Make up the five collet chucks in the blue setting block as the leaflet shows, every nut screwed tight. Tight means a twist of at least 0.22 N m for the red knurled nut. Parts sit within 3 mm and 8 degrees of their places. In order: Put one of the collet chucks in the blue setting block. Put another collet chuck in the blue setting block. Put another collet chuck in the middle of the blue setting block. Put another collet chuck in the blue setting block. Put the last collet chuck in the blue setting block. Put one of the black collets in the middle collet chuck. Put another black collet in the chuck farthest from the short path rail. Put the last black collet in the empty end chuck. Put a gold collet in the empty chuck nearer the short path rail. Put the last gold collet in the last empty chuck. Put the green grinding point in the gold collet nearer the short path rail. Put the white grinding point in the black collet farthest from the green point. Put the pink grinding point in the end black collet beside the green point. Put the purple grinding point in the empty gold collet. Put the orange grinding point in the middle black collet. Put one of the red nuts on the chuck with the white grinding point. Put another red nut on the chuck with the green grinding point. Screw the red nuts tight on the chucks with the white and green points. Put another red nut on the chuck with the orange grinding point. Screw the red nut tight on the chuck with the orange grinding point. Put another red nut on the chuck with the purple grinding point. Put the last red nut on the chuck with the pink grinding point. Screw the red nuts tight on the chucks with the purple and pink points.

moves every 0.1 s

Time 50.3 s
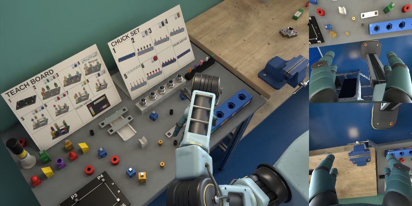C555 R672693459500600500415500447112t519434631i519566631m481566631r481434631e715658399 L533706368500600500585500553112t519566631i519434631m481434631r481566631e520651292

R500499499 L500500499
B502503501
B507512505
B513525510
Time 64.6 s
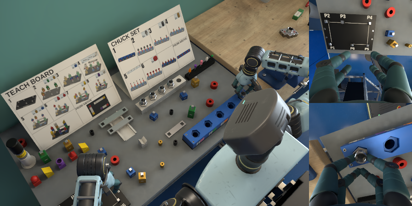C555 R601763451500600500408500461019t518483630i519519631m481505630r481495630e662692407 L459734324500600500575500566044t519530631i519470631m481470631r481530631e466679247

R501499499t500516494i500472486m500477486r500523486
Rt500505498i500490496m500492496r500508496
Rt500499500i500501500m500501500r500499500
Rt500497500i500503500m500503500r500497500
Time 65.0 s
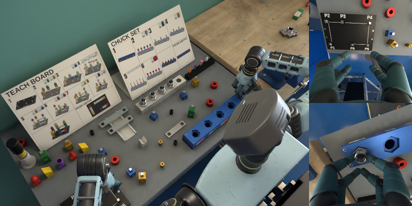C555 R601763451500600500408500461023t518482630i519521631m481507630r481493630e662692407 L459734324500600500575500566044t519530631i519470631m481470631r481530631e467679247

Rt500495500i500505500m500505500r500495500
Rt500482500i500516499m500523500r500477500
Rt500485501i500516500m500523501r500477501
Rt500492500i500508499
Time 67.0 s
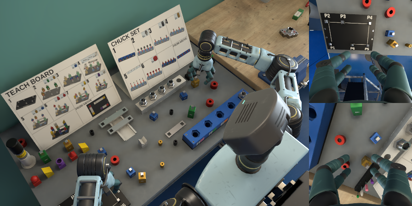C555 R550753462500600499408501539048t518468631i519532631m481532631r481468631e623708434 L459734324500600500575500566044t519530631i519470631m481470631r481530631e467679247

R436503513501528501500
R439505512502524500500
R443507511502520501500
R457511508502515501500
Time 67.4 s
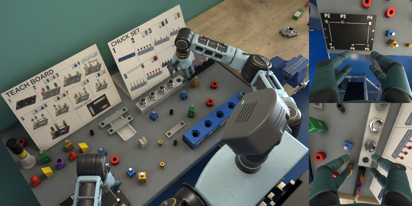C555 R528755467501600499423501564048t518468631i519532631m481532631r481468631e599710436 L458734324500600500575500566044t519530631i519470631m481470631r481530631e467679247

R472512506502510501500
R487510503
hold
hold
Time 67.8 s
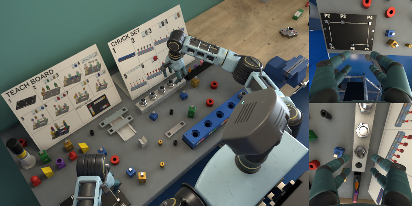C555 R523758468500600500427500568048t518468631i519532631m481532631r481468631e591710434 L458734324500600500575500566044t519530631i519470631m481470631r481530631e467679247

hold
hold
R501506501t500505500i500495500m500495500r500505500
R501512501
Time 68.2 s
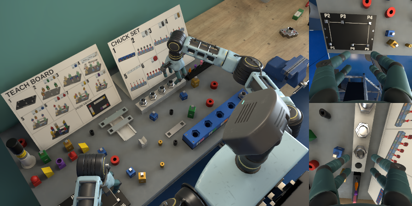C555 R523759468500600500427500568044t518470631i519530631m481530631r481470631e591711434 L458734324500600500575500566044t519530631i519470631m481470631r481530631e467679247

R501517501i500495500m500495500r500505500
R501517500t500505500i500495500m500495500r500505500
R501512499i500495500m500495500r500505500
Rt500504500i500495500m500495500r500505500
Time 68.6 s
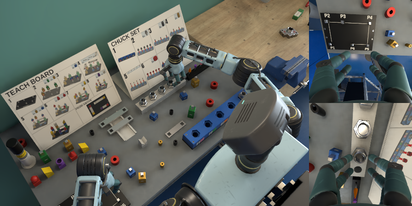C555 R523765469500600500427500568033t518476631i519525631m481525631r481475631e591713434 L458734324500600500575500566044t519530631i519470631m481470631r481530631e467679247

Rt500504500i500495500m500495500r500505500
Rt500504500i500495500m500495500r500505500
Rt500504500i500495500m500495500r500505500
Rt500504500i500495500m500495500r500505500
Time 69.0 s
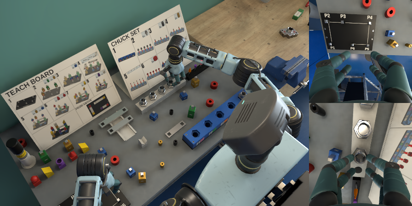C555 R523765468500600500427500568024t518480631i519520631m481519631r481481631e591713434 L458734324500600500575500566044t519530631i519470631m481470631r481530631e467679247

Rt500499500i500495500m500495500r500505500
Ri500500499m500495500r500505500
Rm500495500r500505500
Ri500501500m500495500r500505500
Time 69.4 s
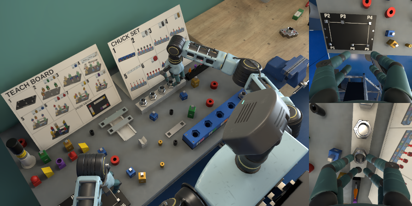C555 R523765468500600500427500568025t518478631i519519631m481514631r481486631e591713434 L458734324500600500575500566044t519530631i519470631m481470631r481530631e467679247

Rm500495500r500505500
Rm500495500r500505500
Rm500495500r500505500
Rm500495500r500505500
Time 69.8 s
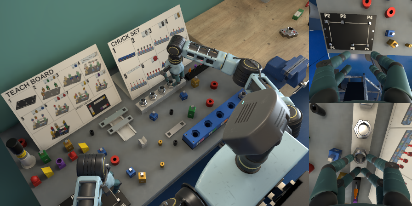C555 R523765468500600500427500568025t518478631i519520631m481508631r481492631e591713434 L458734324500600500575500566044t519530631i519470631m481470631r481530631e467679247

Rt500504499i500493498m500494498r500506498
Rt500513495i500479491m500482490r500518490
Rt500502500i500497500m500497500r500503500
Rt500507498i500487496m500487494r500513494
Rt500515495i500475489m500476486r500524486
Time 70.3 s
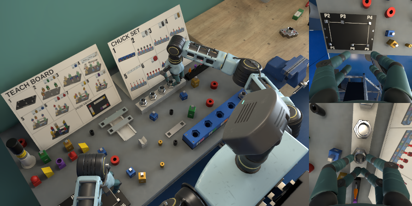C555 R523765468500600500427500568021t518480631i519517631m481506631r481494631e591713434 L458734324500600500575500566044t519530631i519470631m481470631r481530631e467679247

Rt500522490i500466481m500468477r500532477
hold
R502497500t500522490m500468477r500532477
R502489500i500467481
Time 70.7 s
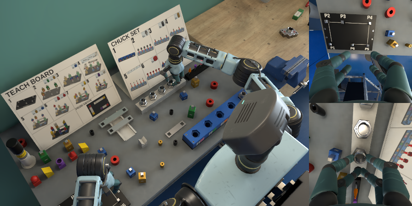C555 R523765469500600501427500568019t518481630i519517631m481505631r481495631e591713434 L458734324500600500575500566044t519530631i519470631m481470631r481530631e467679247

R502478499e501489502
R505463497e503483504
R512453494
R529458488499501500500
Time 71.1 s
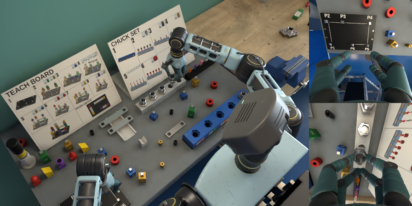C555 R525752467500600501427499568019t518481630i519517631m481505631r481495631e593709435 L458734324500600500575500566044t519530631i519470631m481470631r481530631e467679247

R545471480
R558487475499500500500
R562496473
R563500473
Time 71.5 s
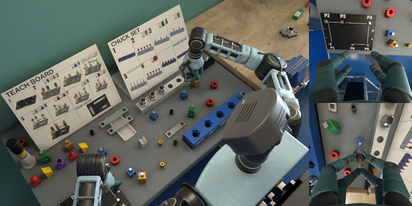C555 R544747459499600501427498568019t518481630i519517631m481505631r481495631e613708436 L459734324500600500575500566044t519530631i519470631m481470631r481530631e467679247

R562500472
R562501472498500499500
R562501472
R562501472
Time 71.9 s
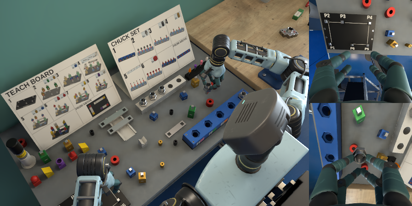C555 R565748449499600501427499568019t518481630i519517631m481505631r481495631e636706429 L459734324500600500575500566044t519530631i519470631m481470631r481530631e467679247

R562501472
R559502473
R555505475
R542508480
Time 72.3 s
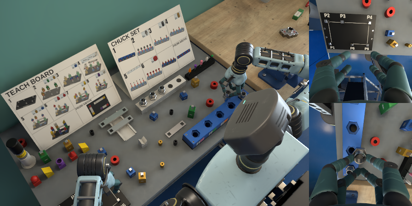C555 R586749440499600501427499568019t518481630i519517631m481505631r481495631e656696415 L459734324500600500575500566044t519530631i519470631m481470631r481530631e467679247

R528511486e521485474
R514508493e510495487
R506504497
hold
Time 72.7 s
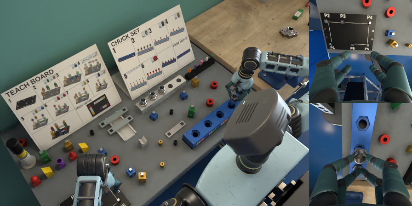C555 R591752437499600500427500568019t518481630i519517631m481505631r481495631e661692408 L459734324500600500575500566044t519530631i519470631m481470631r481530631e466679247

hold
hold
R501503499
R501508499
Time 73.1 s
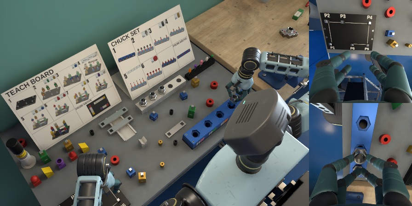C555 R591753437500600500427500568019t518481630i519517631m481505631r481495631e661692408 L459734324500600500575500566044t519530631i519470631m481470631r481530631e466679247

R501514499
R501517499
R501517499
R501515499
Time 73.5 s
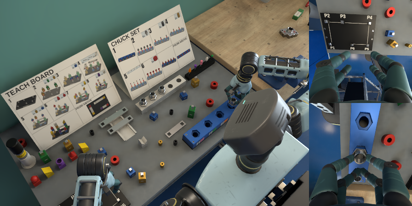C555 R591759437500600499427500568019t518481630i519517631m481505631r481495631e661692408 L459734324500600500575500566044t519530631i519470631m481470631r481530631e466679247

R501512499
R501510499
R500506499
R500504499
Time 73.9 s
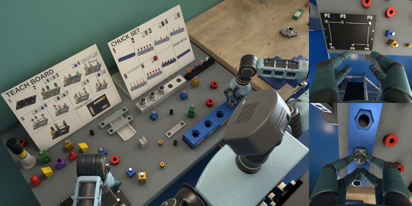C555 R591762437500600500427500568019t518482630i519517631m481505631r481495631e661693409 L458734324500600500575500566044t519530631i519470631m481470631r481530631e466679247

hold
Rt500520492i500466480
hold
hold
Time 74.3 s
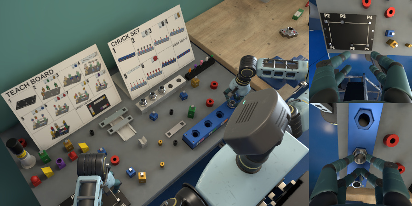C555 R591763437500600500427500568019t518482630i519517631m481505631r481495631e660693409 L459734324500600500575500566044t519530631i519470631m481470631r481530631e467679247

R501500498t500516494i500473486m500475484r500525484
Rt500506499i500490497m500491496r500509496
Rt500499500i500501500m500501500r500499500
R501499499t500497500i500503500m500503500r500497500
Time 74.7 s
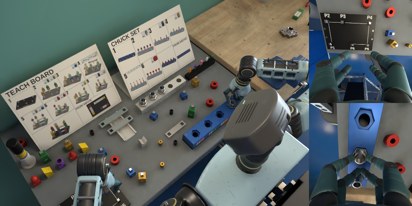C555 R591763437500600500427500568023t518480630i519519631m481507631r481493631e660693409 L459734324500600500575500566044t519530631i519470631m481470631r481530631e467679247

Rt500495500i500505500m500505500r500495500
Rt500482500i500516499m500524500r500476500
Rt500486500i500516499m500524500r500476500
Rt500493501i500509500
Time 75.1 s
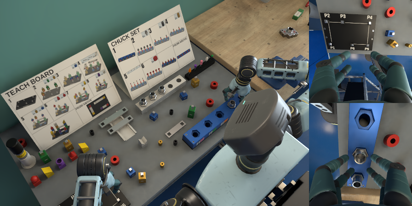C555 R591763437500600499427500568051t518466630i519532631m481526632r481474632e660693409 L459734324500600500575500566044t519530631i519470631m481470631r481530631e466679247

Rt500501500i500502500
hold
R501498499
R501489499
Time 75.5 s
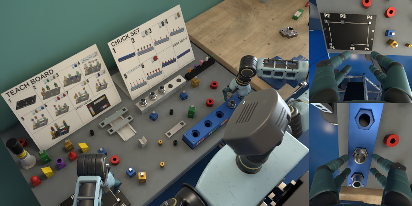C555 R591763437500600499427500568049t518468631i519532631m481532631r481468631e660693409 L459734324500600500575500566044t519530631i519470631m481470631r481530631e466679247

R498479500
R485470503
R470469507
R453478511
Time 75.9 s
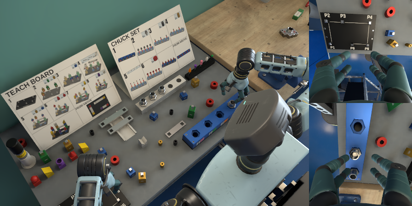C555 R585753439500600500427500568049t518468631i519532631m481532631r481468631e658694412 L459734323500600500575500566044t519530631i519470631m481470631r481530631e466679247

R442489514
R436498516501500499500
R435502516e438528537
R435503515e436521530
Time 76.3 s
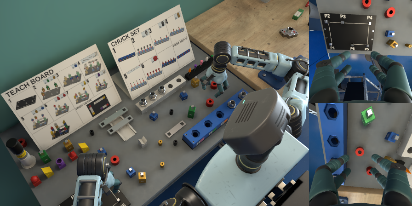C555 R562752445501600499427501568048t518468631i519532631m481532631r481468631e639706428 L458734324500600500575500566044t519530631i519470631m481470631r481530631e466679247

R435503515
R435503515
R435503516
R435503516
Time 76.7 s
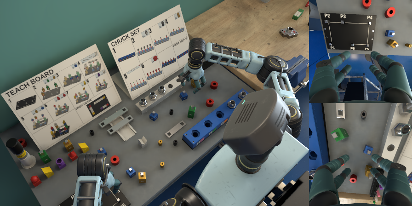C555 R539753451501600499427502568048t518468631i519532631m481532631r481468631e615711435 L459734324500600500575500566044t519530631i519470631m481470631r481530631e467679247

R436503516
R438505515
R443507514
R456511511
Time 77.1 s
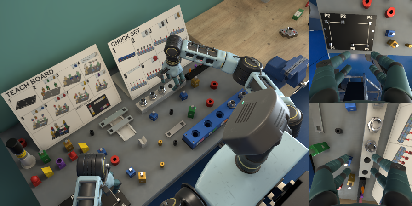C555 R517755457502600499427502568048t518468631i519532631m481532631r481468631e591711434 L458734324500600500575500566044t519530631i519470631m481470631r481530631e467679247

R471512508
R486510504
hold
hold
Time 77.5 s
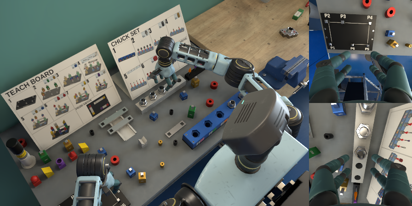C555 R512758459501600500427501568048t518468631i519532631m481532631r481468631e583711432 L458734324500600500575500566044t519530631i519470631m481470631r481530631e467679247

hold
hold
R502506501500500501500t500505501i500495500m500495500r500505500
R502512502
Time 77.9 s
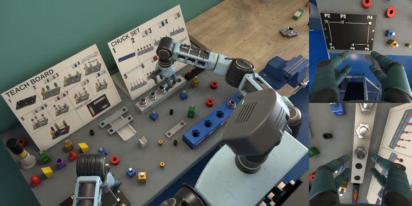C555 R512760459500600500427500568045t518470631i519531631m481530631r481470631e583711432 L458734323500600500575500566044t519530631i519470631m481470631r481530631e467679247

R502516502500501501500i500495500m500495500r500505500
R502515502t500505500i500495500m500495500r500505500
R502510501t500506500i500495500m500495500r500505500
R502505500t500506500i500495500m500495500r500505500
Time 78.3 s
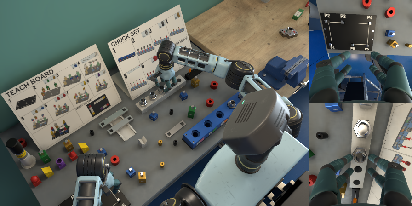C555 R512764460500600500427500569032t518476631i519525631m481525631r481475631e584714432 L458734324500600500575500566044t519530631i519470631m481470631r481530631e467679247

Rt500506500i500495500m500495500r500505500
Rt500506500i500495500m500495500r500505500
Rt500506500i500495500m500495500r500505500
Rt501501500i500495500m500495500r500505500
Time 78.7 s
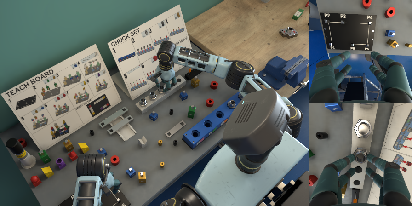C555 R512765460500600500427500569023t518482632i519521631m481519631r481481631e584714432 L458734323500600500575500566044t519530631i519470631m481470631r481530631e467679247

Ri500499500m500495500r500505500
Rm500495500r500505500
Rt500500499m500495500r500505500
Rm500495500r500505500
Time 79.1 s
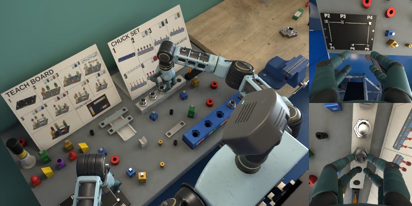C555 R512765460500600500427500569024t519480632i519521632m481514631r481486631e584714432 L458734324500600500575500566044t519530631i519470631m481470631r481530631e467679247

Rm500495500r500505500
Rm500495500r500505500
Rm500495500r500505500
Rm500495500r500505500
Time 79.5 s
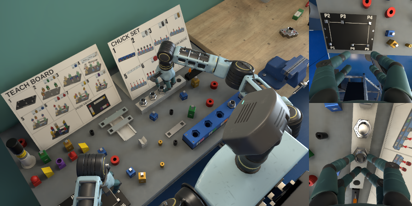C555 R512765460500600500427500569024t519480631i519521632m481508631r481492631e584714432 L458734324500600500575500566044t519530631i519470631m481470631r481530631e467679247

Rt500504499i500493498m500495498r500505498
Rt500513495i500480492m500483490r500517490
Rt500521491i500468484m500473481r500527481
Rt500522489i500466481m500470479r500530479
R501499499t500522490
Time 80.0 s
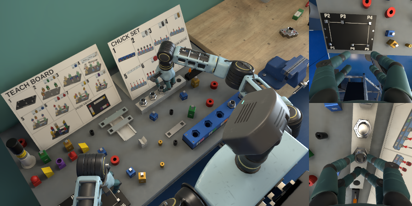C555 R512765460500600500427500569019t519483630i519518631m481505630r481495630e584714432 L458734324500600500575500566044t519530631i519470631m481470631r481530631e467679247

Ri500466481
Rt500521491
R501497499
R501489500e499492501
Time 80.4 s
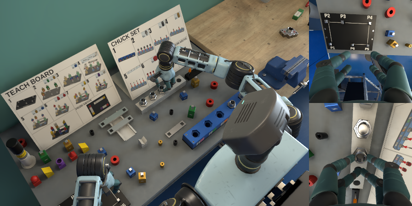C555 R512765460500600500427500569019t519483630i519518631m481505630r481495630e584714432 L458734324500600500575500566044t519530631i519470631m481470631r481530631e467679247

R502478499
R505463498
R510453495
R526458487
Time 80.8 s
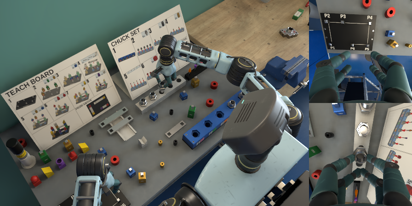C555 R513754459500600501427499569019t519483630i519518631m481505630r481495630e585709433 L458734324500600500575500566044t519530631i519470631m481470631r481530631e467679247

R542470479
R554485473499499500500
R559495471e559504505
R560500470e559501501
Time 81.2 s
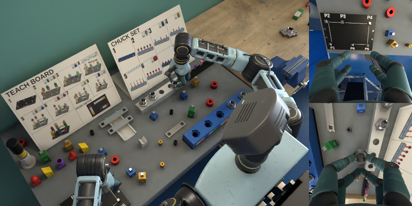C555 R529747451499600501427498568019t519483630i519518631m481505630r481495630e603710436 L459734324500600500575500566044t519530631i519470631m481470631r481530631e467679247

R560501469
R560501469
R560501469
R559501469
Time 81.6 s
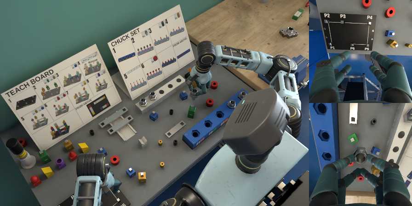C555 R550747440499600501427498568019t519483630i519518631m481505630r481495630e625709433 L458734324500600500575500566044t519530631i519470631m481470631r481530631e467679247

R559502469
R557504470
R553506472
R540509479
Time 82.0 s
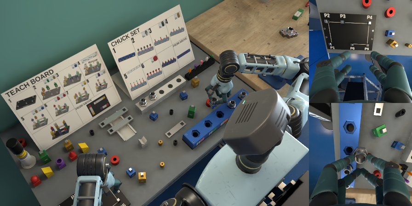C555 R570749429499600501427498568019t519483630i519518631m481505630r481495630e646702423 L459734324500600500575500566044t519530631i519470631m481470631r481530631e467679247

R527511485
R513509492
hold
R502500499
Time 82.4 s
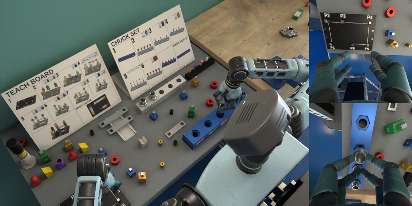C555 R576752425499600500427499568019t519483630i519518631m481505630r481495630e653699418 L459734324500600500575500566044t519530631i519470631m481470631r481530631e466679248

hold
hold
R501503498
R501508498
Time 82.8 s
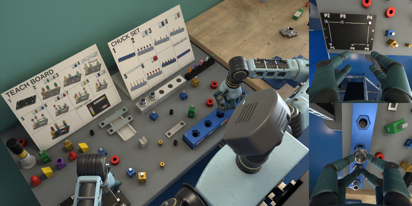C555 R577752425500600500427500568019t519483630i519518631m481505630r481495630e653699418 L459734324500600500575500566044t519530631i519470631m481470631r481530631e467679247

R501514498
R501518498
R501518499
R501516499500499500500
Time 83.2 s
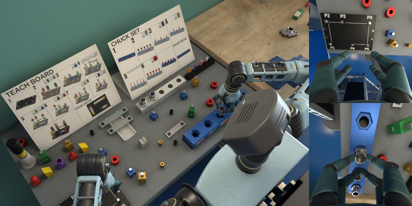C555 R577758425500600500427500568019t519483630i519518631m481505630r481495630e653699418 L459734324500600500575500566044t519530631i519470631m481470631r481530631e466679247

R501512499
R501509499
R501506499
R501504499
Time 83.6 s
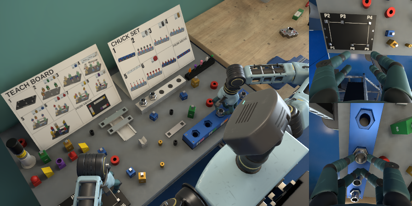C555 R577762425500600500426500568019t519483630i519518631m481505630r481495630e653700418 L458734324500600500575500566044t519530631i519470631m481470631r481530631e467679247

R501503499
hold
hold
Rt500515494i500473487m500478486r500522486
